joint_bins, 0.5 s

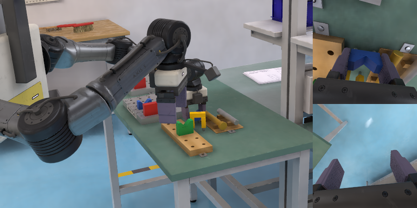R joints 88 28 -64 85 86 -115 56, 576 -159 305, 0 0 -100, 0 -100 0, 94. L joints 53 70 -63 94 78 -83 -31, 483 484 39, 0 0 -100, 80 60 0, 56. Torso joints 280. Base. Camera 846 -1174 699, -27 90 -34, 96 27 -7

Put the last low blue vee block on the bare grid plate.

128 128 128 128 128 128 128 255 133 155 138 152 144 115 127 118 128 128 128 128
